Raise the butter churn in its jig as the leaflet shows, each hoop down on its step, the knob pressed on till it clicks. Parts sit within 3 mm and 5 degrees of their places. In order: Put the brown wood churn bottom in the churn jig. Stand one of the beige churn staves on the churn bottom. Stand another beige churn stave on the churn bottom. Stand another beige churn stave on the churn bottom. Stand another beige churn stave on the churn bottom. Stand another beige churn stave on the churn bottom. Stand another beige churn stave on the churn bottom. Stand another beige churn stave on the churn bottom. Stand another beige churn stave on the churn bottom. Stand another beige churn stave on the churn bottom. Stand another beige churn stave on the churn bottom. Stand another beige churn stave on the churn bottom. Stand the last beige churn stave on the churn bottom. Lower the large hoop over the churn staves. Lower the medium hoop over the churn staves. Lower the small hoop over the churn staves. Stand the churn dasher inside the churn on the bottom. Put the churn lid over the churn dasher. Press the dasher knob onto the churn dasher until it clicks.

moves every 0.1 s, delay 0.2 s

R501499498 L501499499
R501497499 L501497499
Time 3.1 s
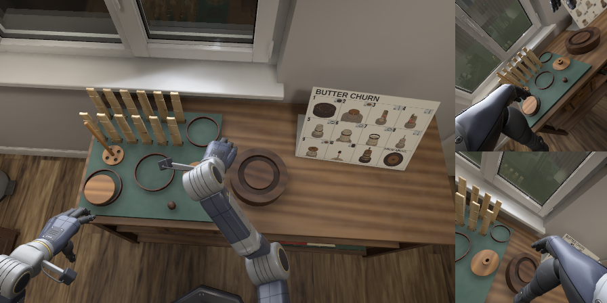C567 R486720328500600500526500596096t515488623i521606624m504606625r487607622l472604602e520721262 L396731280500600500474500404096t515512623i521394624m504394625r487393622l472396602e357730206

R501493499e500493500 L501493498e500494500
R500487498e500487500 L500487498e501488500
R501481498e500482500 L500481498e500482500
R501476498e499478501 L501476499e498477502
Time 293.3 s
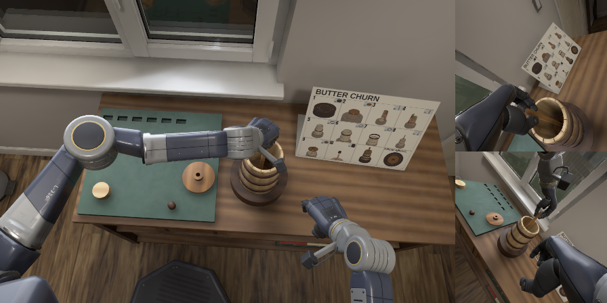C567 R548715289500600501468499595028t515517624i515577625m506544574r490540566l479539559e556663187 L521720343500600500438500422004t515463624i524441625m506447626r490459559l479460553e426654315

L499499501
L499499501
L499499501
L499498500
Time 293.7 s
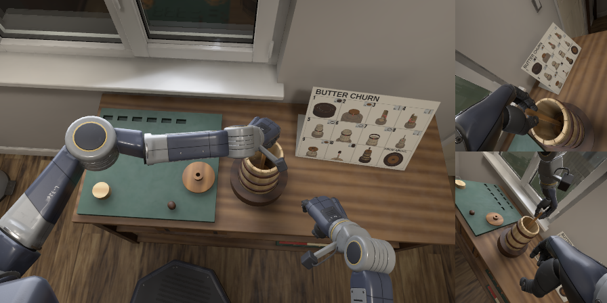C567 R548715289500600501468499595028t515517624i515577625m506544574r490540566l479539559e556663187 L522720343500600500438500422004t515463624i524441625m506447626r490459559l479460553e427654314

L499498500
L500499500
L500499500
hold
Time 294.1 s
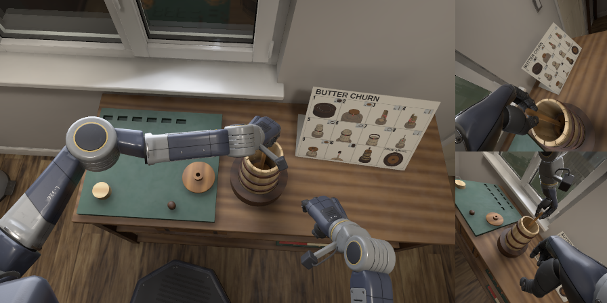C567 R548715289500600501468499595028t515517624i515577625m506544574r490540566l479539559e556663187 L522720344500600500438500422004t515463624i524441625m506447626r490459559l479460553e427654314

hold
hold
hold
hold
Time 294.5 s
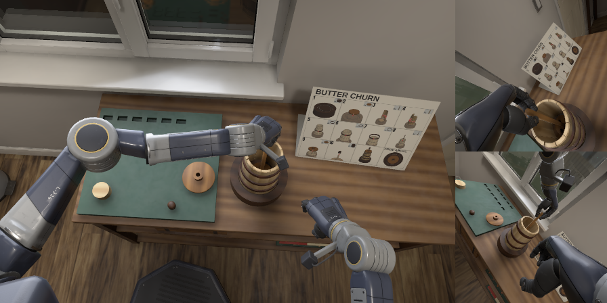C567 R548715289500600501468499595028t515517624i515577625m506544574r490540566l479539559e556663187 L523720344500600500438500422004t515463624i524441625m506447626r490459559l479460553e428655314

hold
hold
hold
hold
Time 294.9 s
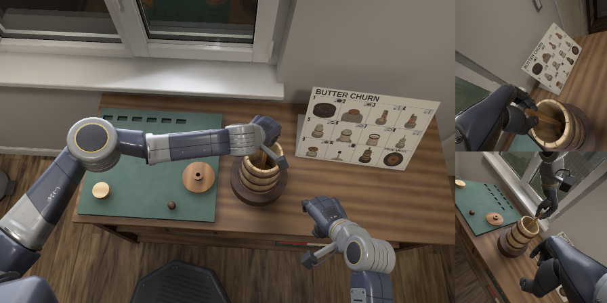C567 R548715289500600501468499595028t515517624i515577625m506544574r490540566l479539559e556663187 L523720344500600500438500422004t515463624i524441625m506447626r490459559l479460553e428655314

hold
hold
L498500499
hold
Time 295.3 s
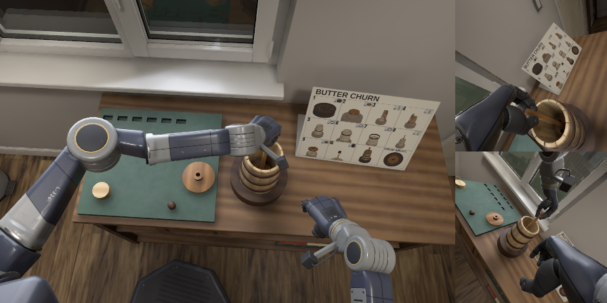C567 R548715289500600501468499595028t515517624i515577625m506544574r490540566l479539559e556663187 L523720344500600500438500422004t515463624i524441625m506447626r490459559l479460553e428655314

hold
hold
L498500499
hold
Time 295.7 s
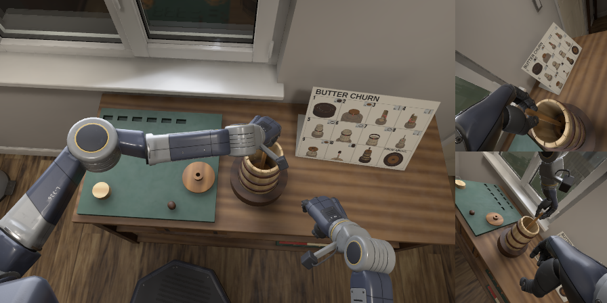C567 R548715289500600501468499595028t515517624i515577625m506544574r490540566l479539559e556663187 L523721344500600500438500422004t515463624i524441625m506447626r490459559l479460553e428655314

hold
L499499500
hold
Lt499494498i499506498m500501499r499499499
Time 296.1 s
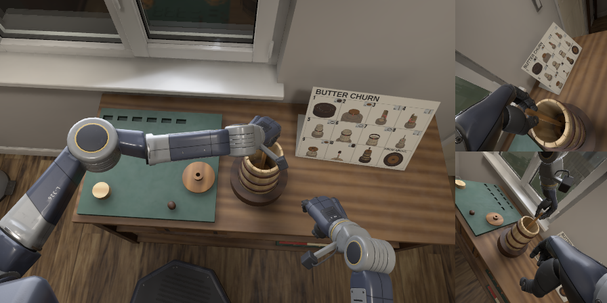C567 R548715289500600501468499595028t515517624i515577625m506544574r490540566l479539559e556663187 L523721344500600500438500422004t515463624i524441625m506447626r490459559l479460553e428655314

hold
hold
hold
L498499499
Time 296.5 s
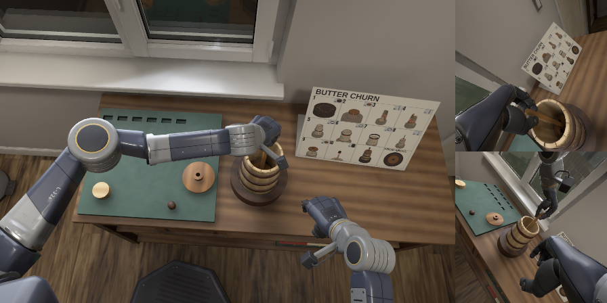C567 R548715289500600501468499595028t515517624i515577625m506544574r490540566l479539559e556663187 L523721344500600500438500422004t515463624i524442625m506447626r490458558l479459553e428655314

hold
hold
hold
hold
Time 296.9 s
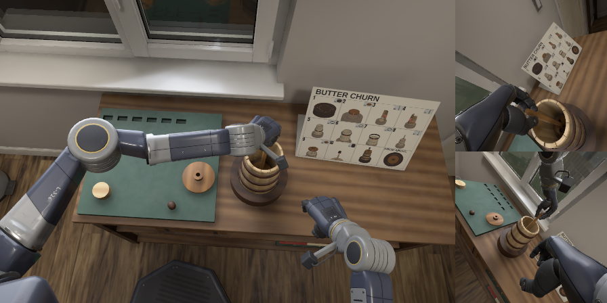C567 R548715289500600501468499595028t515517624i515577625m506544574r490540566l479539559e556663187 L523721344500600500438500422004t514463624i524442625m506447625r490458558l478459553e428655314

Lt501494498
hold
hold
hold
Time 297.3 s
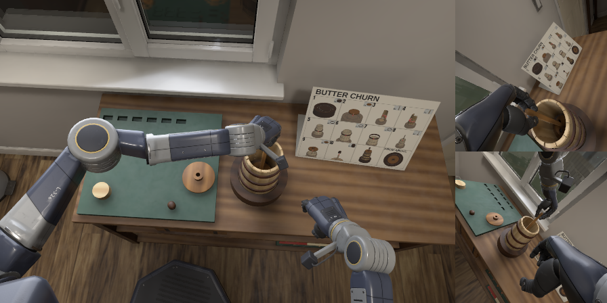C567 R548715289500600501468499595028t515517624i515577625m506544574r490540566l479539559e556663187 L523721344500600500438500422004t514463624i524442625m506447625r490458558l478459553e428655314

L498499499
hold
hold
L498500499
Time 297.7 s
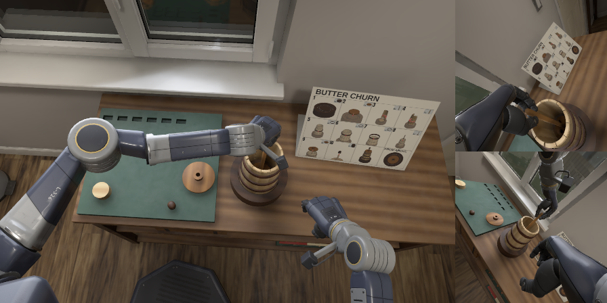C567 R548715289500600501468499595028t515517624i515577625m506544574r490540566l479539559e556663187 L523721344500600500438500422004t515463624i524442625m506447625r490458558l478459553e428655314

L498500500
hold
hold
hold
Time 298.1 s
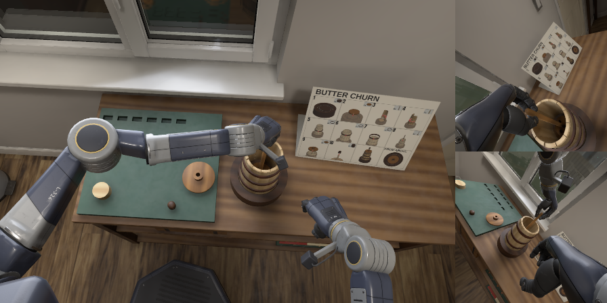C567 R548715289500600501468499595028t515517624i515577625m506544574r490540566l479539559e556663187 L522721345500600500438500422004t515463624i524442625m506447625r490458558l478459553e428655314

L497500500t502494499i499505499
hold
L498501499
L498502499t502493498
L498503499t502492497m500502499l500499499
L498503499t502491497i498506498r500499499
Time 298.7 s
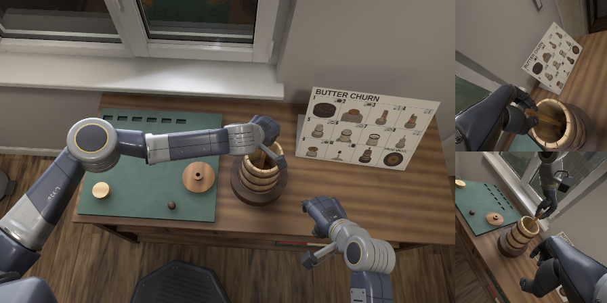C567 R548715289500600501468499595028t515517624i515577625m506544574r490540566l479539559e556663187 L522721345500600500438501422004t515463625i524442626m506447625r490458558l478459553e428655314

L498503499r500499498l500499498
L498503499
Li499506498
hold
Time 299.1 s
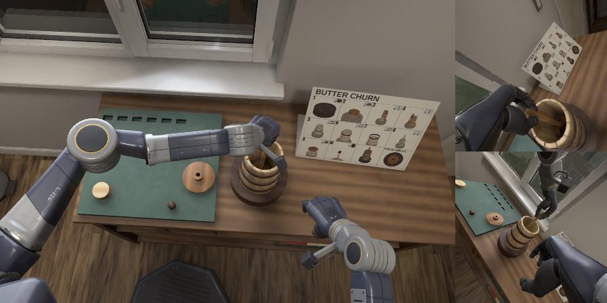C567 R548715288500600501468499595028t515517624i515577625m506544574r490540566l479539559e556663187 L522722345501600500438501422003t515462624i523441626m506448625r490458557l478458552e428656314

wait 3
L498501499
L498500499
L498499499
L497498499
Lt501494498m501500500
L498497500t501495498i499506498l501500501
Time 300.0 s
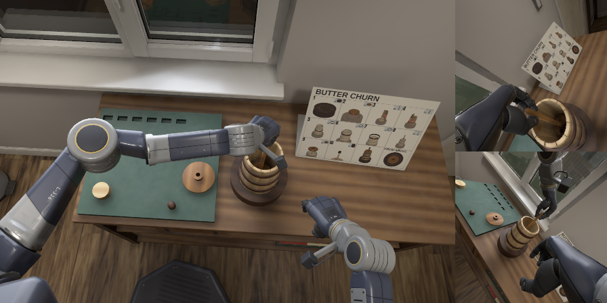C567 R548715289500600501468499595028t515517624i515577625m506544574r490540566l479539559e556663187 L522721345500600500438500422003t515462624i524441626m506448625r490457556l478458551e428656314

Lr500500501
L499497499l501501501
L499497498t501494499l500501501
hold
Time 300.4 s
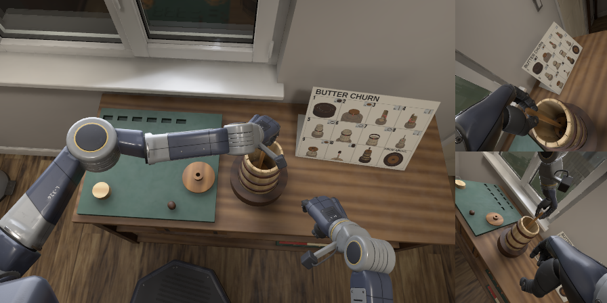C567 R548715289500600501468499595028t515517624i515577625m506544574r490540566l479539559e556663187 L522721345500600500438500422004t516463624i524441626m507448625r490458557l479458552e427655314

hold
hold
hold
hold
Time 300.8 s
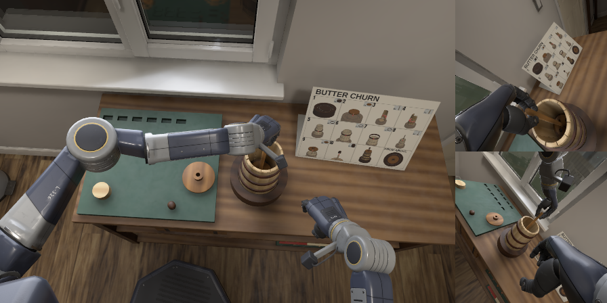C567 R548715289500600501468499595028t515517624i515577625m506544574r490540566l479539559e556663187 L522721345500600500438500422004t516463625i524441626m507448625r490458558l478459553e427655314

hold
hold
hold
hold
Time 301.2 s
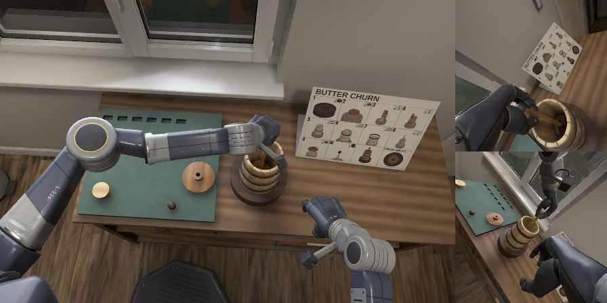C567 R548715289500600501468499595028t515517624i515577625m506544574r490540566l479539559e556663187 L522721345500600500438500422004t516463625i524441626m507448625r490458558l478459553e427655314

hold
L499500499
L499500498
hold
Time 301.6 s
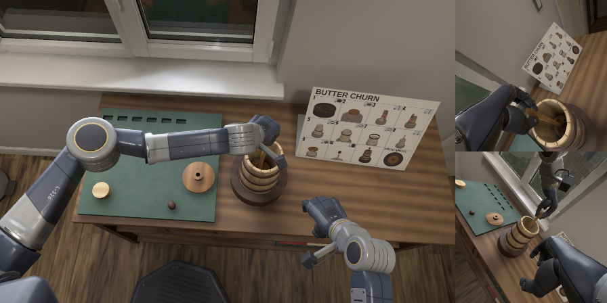C567 R548715289500600501468499595028t515517624i515577625m506544574r490540566l479539559e556663187 L522721345500600500438500422004t516463625i524441626m507448625r490458558l478459553e427655314

hold
L499499498
L499500498
hold
